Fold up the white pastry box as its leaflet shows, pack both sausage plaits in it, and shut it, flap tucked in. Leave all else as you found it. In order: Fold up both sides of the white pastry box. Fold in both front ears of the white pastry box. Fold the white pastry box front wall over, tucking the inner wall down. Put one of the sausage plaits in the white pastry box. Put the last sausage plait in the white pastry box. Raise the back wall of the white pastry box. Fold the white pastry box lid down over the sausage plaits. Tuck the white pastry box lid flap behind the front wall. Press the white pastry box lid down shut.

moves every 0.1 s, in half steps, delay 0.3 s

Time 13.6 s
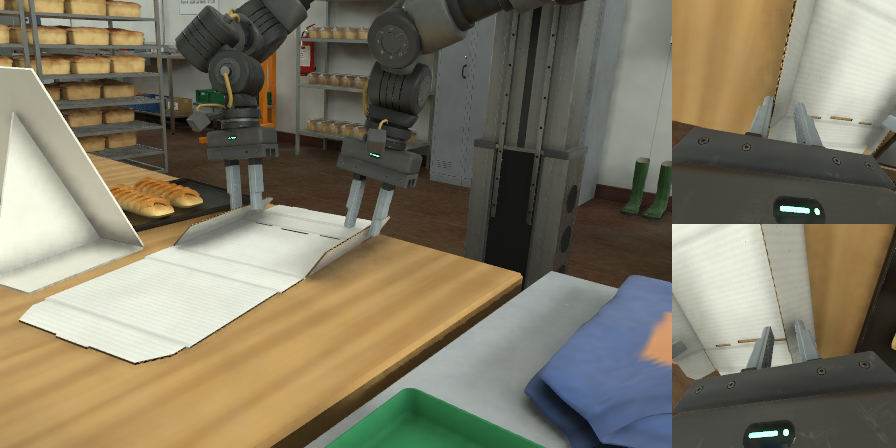C517 R464567484511598482412518545031e458495556 L510567460480598499413483546030e569472428

R476508516484500470500e470474531 L527508487517500528500
R451512530481500466500e469472535 L551510471519500534500
R450510533482500469500e476474527 L554508473518500531500
R480506548489500480500e481486546 L553504509511500520500
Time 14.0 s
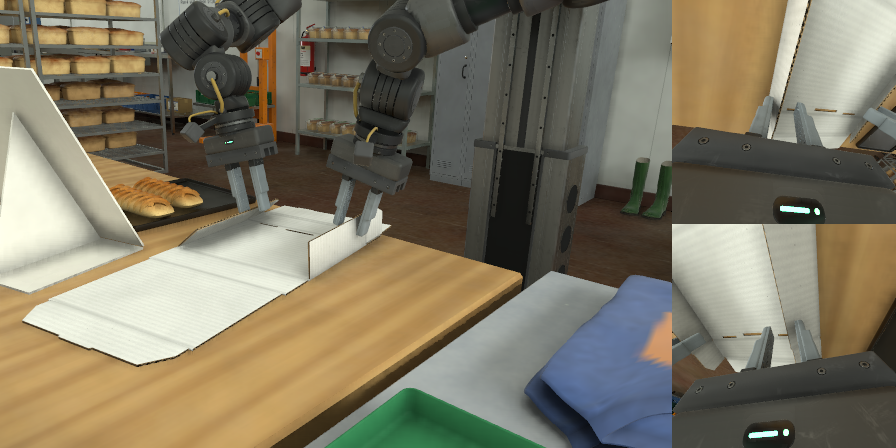C517 R467567483525596487415529544030e455490550 L506567462475596513415471545030e572474425

R517500563 L545500549505500509500
R535498568 L537498567e516518504
R531498562 L533498561e506514507
R521500539 L521500539
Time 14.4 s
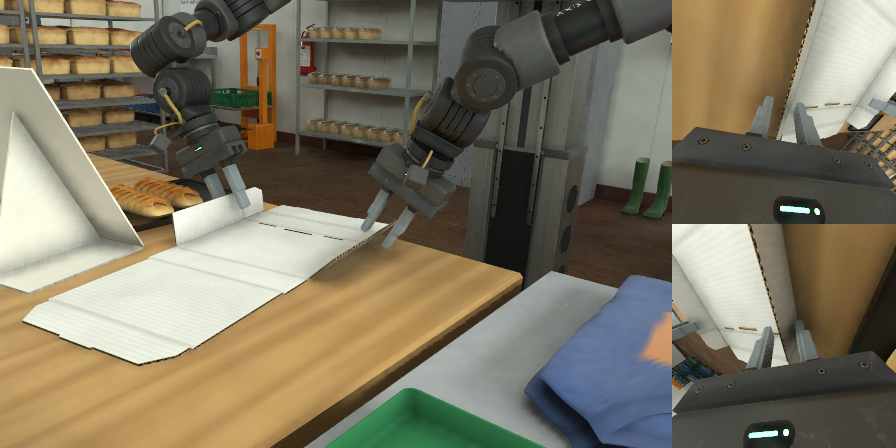C517 R460569489544587477423549540030e449485557 L517569459457587523423451541030e595479415

R513502521 L513502521
R508500507 L505502509
R503500503
L501500503
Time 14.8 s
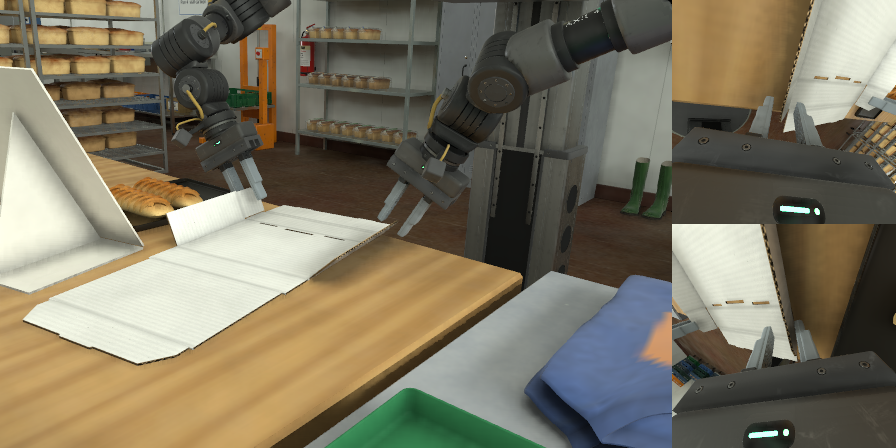C517 R465569502544587477423550540030e448486572 L523568472456587523423450541030e598483416

L501500503
hold
hold
hold
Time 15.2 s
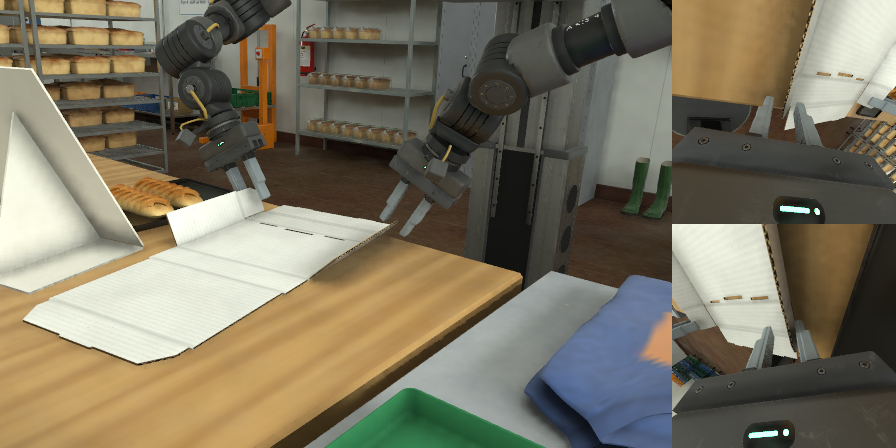C517 R466569503544587477423550540030e448486574 L524569473456587523423450540030e598483417

R488498508504502506500 L488502504510502517500
R480498518508506512484 L478504506518504531484
R484498513506504511500 L487504501514502525500
R496498505 L494500498
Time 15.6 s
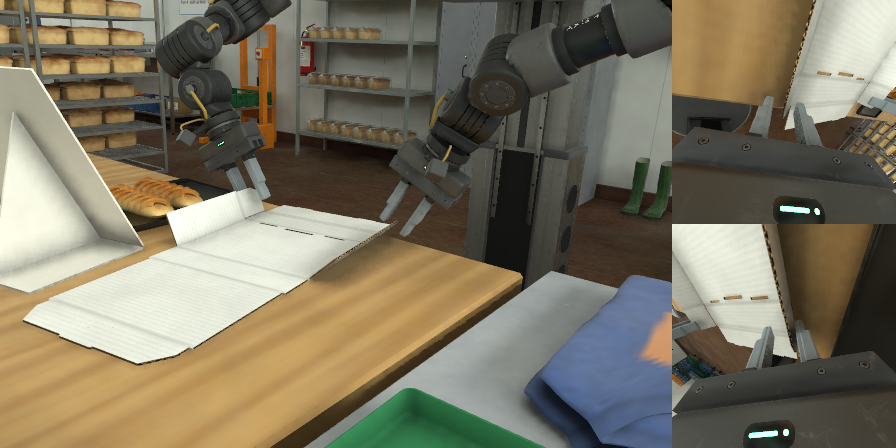C517 R466569503544587477423550540030e448486574 L524569473456587523423450540030e598483417

hold
hold
hold
R500500500500500500486 L500500500500502500486
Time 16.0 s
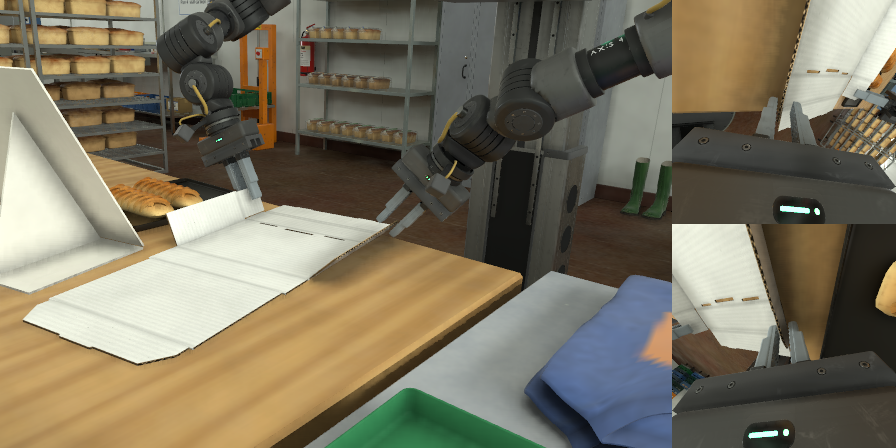C517 R463568505538590479421543543014e448485575 L521569473444577531433436537014e606488417

hold
L503500499500500500500
L500500500
R500498500501506498500 L497500501503496499500
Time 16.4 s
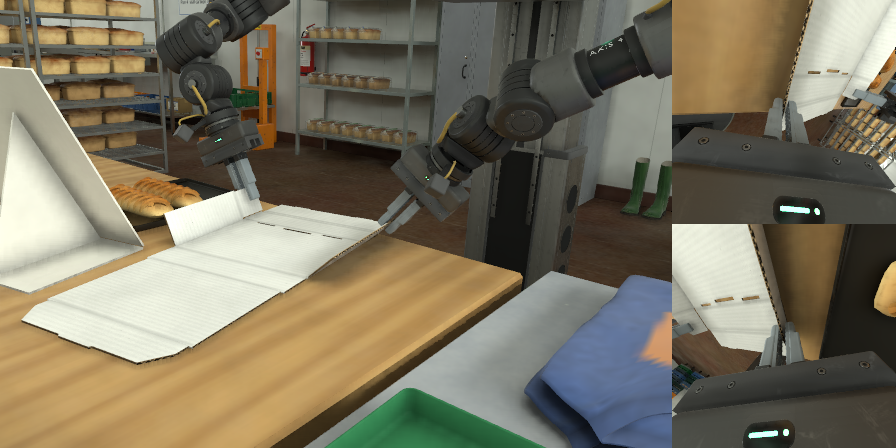C517 R463569505538590479421543543003e448485575 L521569473444577531433436537003e606488417

R508494497510530491500 L491494505516474487500
R516490493522556483500 L488488508531452476500
R519490490528568479500 L485486511537440468500e482508512
R516490492529570477500 L483486510536436465500e474506515
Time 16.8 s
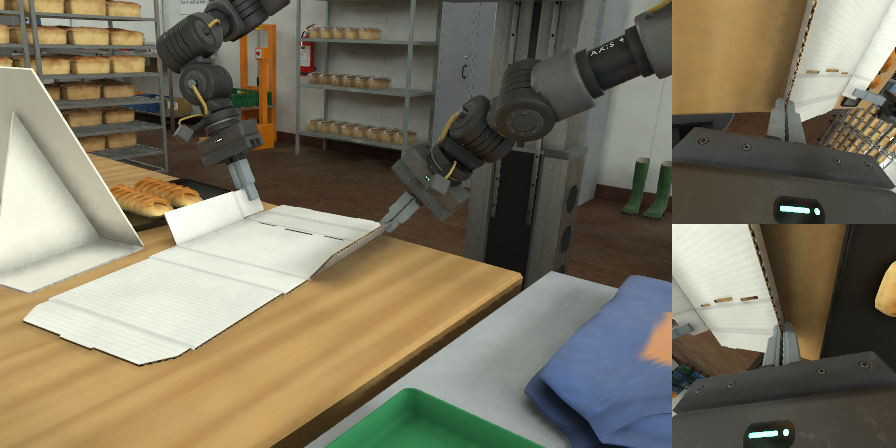C517 R463568505538590479422544545002e448485575 L521569473444577531432436536002e606488417

R514490493530570475500e502502501 L483488510532436463500e469508518
R513492495530572475500e499498502 L485492509530434465500e470510520
R511492494530572475500 L486494507529432466500e474512522
R509492495531570476500e502500501 L490496504531430467500e479514524
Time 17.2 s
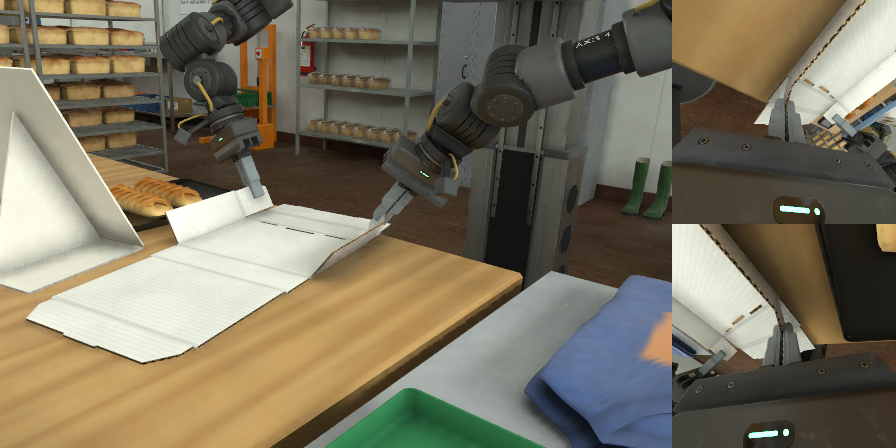C517 R467566503540589478461538584002e449488575 L517566476449581529414451485002e601490421

R506494496533570477500e496496498 L493498501534430471500e489520521
R502496494534570479500 L496500500532430474500
R500498496536572480500 L499502497533428477500
R496500498536570480500e498496495 L502502494533430477500
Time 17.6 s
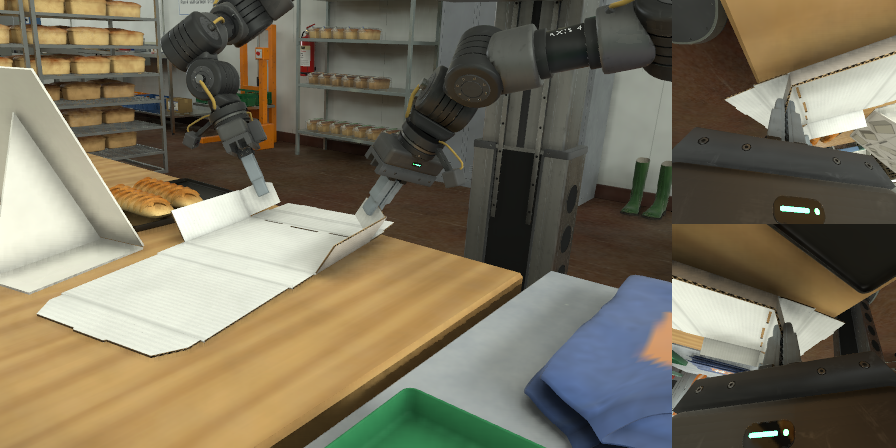C517 R470565502543587476507523597002e450488575 L514564477455585525422476442002e597492424

R494502500536570480500 L504504491535430478500
R487504499536572480500 L505506489535428478500
R485506500536572480500e498496495 L507508488533428477500
R482506501536570480500e494492493 L510510487533430477500
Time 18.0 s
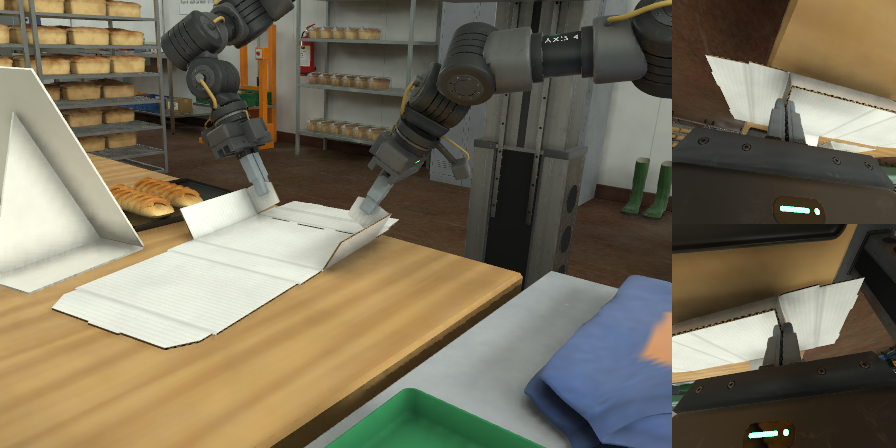C517 R470564501544586476555495583002e450488574 L513564477456586525459505409002e598497428

R480508501536570480500e497498490 L511512483533430477500
R482508501533562483500 L511512483530438480500
R495502502510516497500 L506504496507484492500
R511496505485466511500 L500498511482534508500e483484489
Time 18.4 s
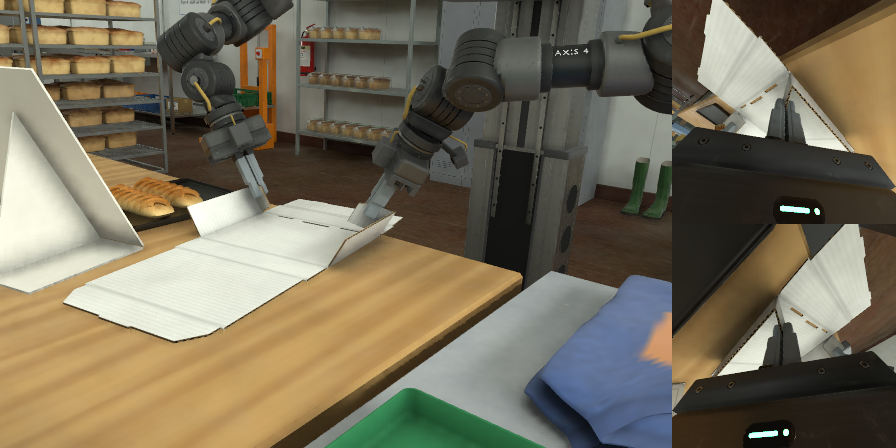C517 R467565500544586475587465535002e450488573 L514565474455586524517535408002e604503433

R517492507473440519500 L498494521470560516500
R517492511468434519500 L500494522466566519500
R516494513468434519500 L502496522466566519500
R515494517468434519500 L506498522466566519500
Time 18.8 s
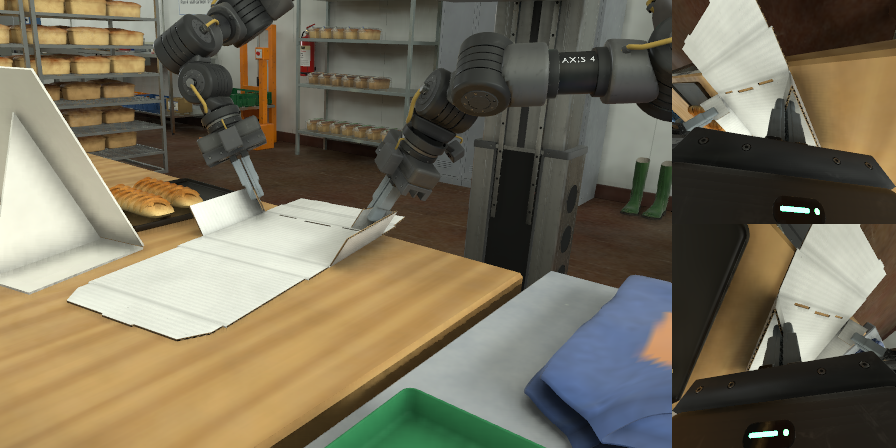C517 R468566500544586475588465532002e449487574 L515565474456586524519536409002e603502432

R514496519469434522500 L509500521465566518500
R511498520468434521500 L511502520465568518500
R509500521468434521500 L514504519465566516500e481478484
R506502522471438518518 L515504515468562515518
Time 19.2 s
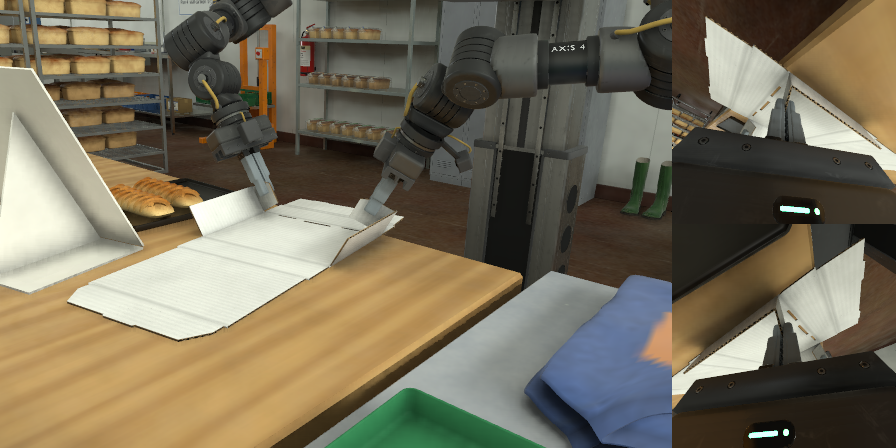C517 R471564503544586475566488575002e448486578 L515564479455586525472513405002e600499429

R503502514481458514500 L511504509479542509500
L503502503492516503500
hold
hold
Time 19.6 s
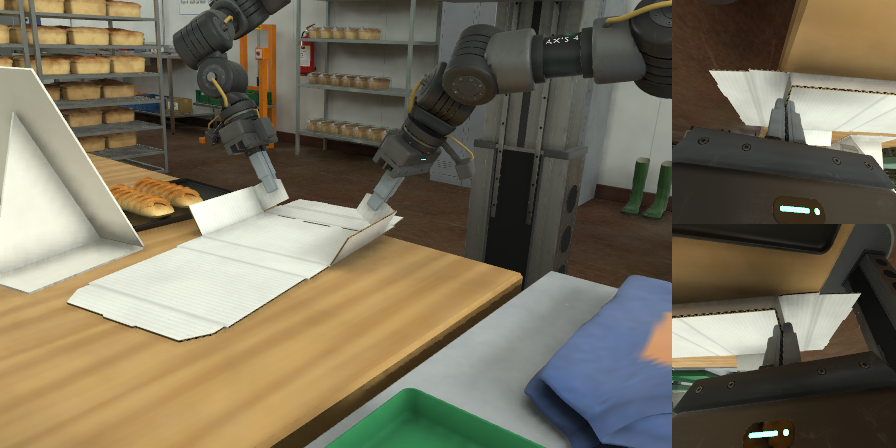C517 R473564507544586475528513595002e447484581 L517564483456586524434487426015e598496427

L502500501
hold
hold
R488474508 L512474492
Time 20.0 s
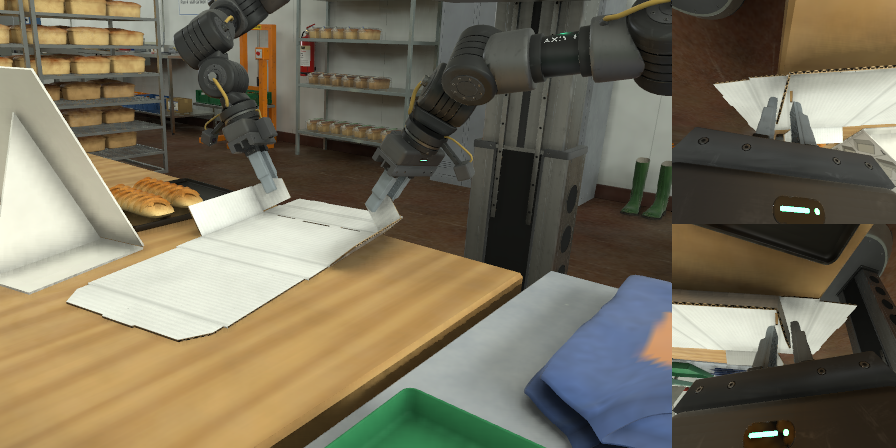C517 R473564507544587476524515596020e447484581 L517564483456586524432486428020e597496427

R476452516498496504500 L523452486497502501500
R479456524489480521500 L524452479492508503500
R491476529477464540500 L515468478484514507510
R500490537471454549500 L507482473475520509500
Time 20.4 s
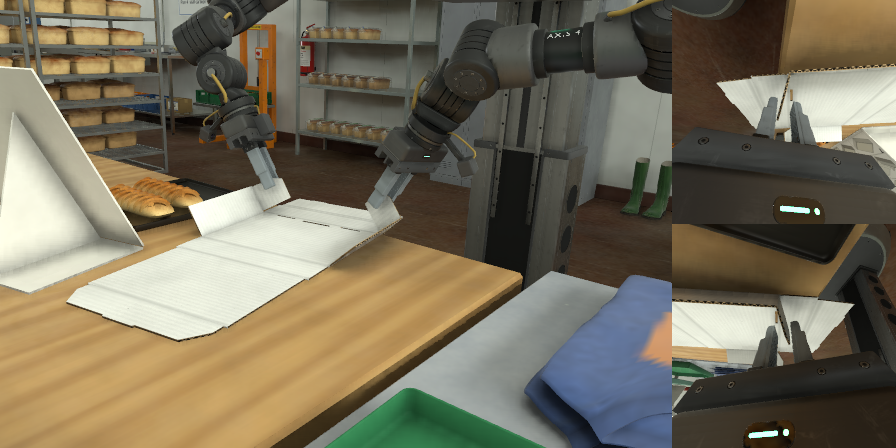C517 R472561508544587476524515596020e446483582 L519561482456586524432485428020e598495426

R505498545468452552500 L502490464469524513500
R512506550468452552500 L498496456466526514500
R517512552468452552500 L494500450466528514500
R522516552468454552500 L492504445466528514500e516482483
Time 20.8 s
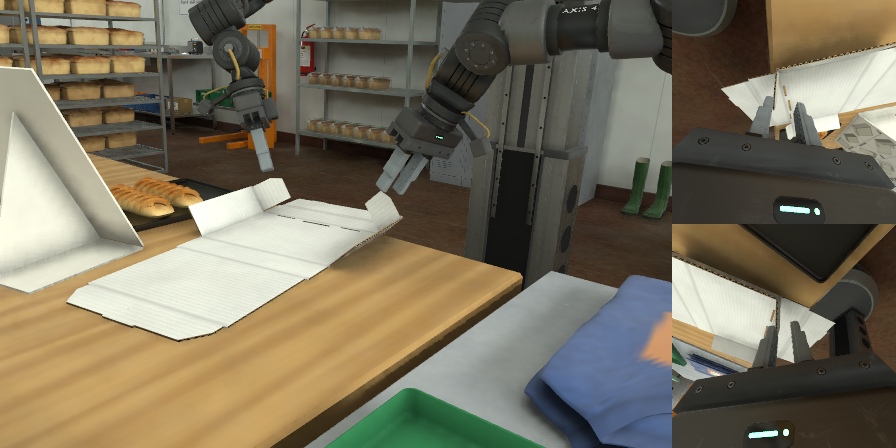C517 R470556515526592470492533594020e444477592 L522555477454587517425473439030e599490421

R526522554468454552500 L491508442466528514500
R526528554467452554500 L487510443466526514500
R526530552467454554500 L486514445466526514500
R526534547467454554500 L483516446465528516500
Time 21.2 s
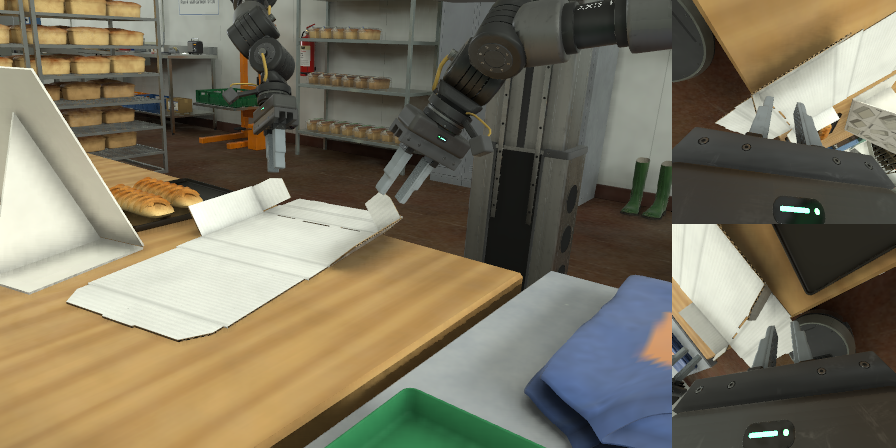C517 R473559525506588453448543574020e449473611 L521555466448585506419453464030e603487417

R526538541467454554500 L484516448465528516500
R528540533467454554500 L484516455466526514500e509494493
R531544525467454554500 L482516460466526514500
R529546509474464541500 L481514468465528516500
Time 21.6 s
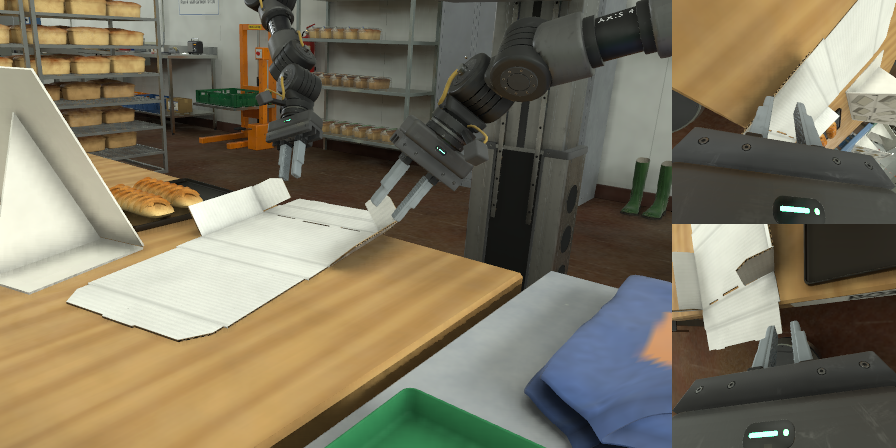C517 R479566536494573432411528537020e461475628 L518559454439579495421439498030e609485415

R524546499484476528500 L483512478466528514500
R517534494491486516500 L490508487474520511500
R510522496494492509500 L494504493484512507500
L496502498
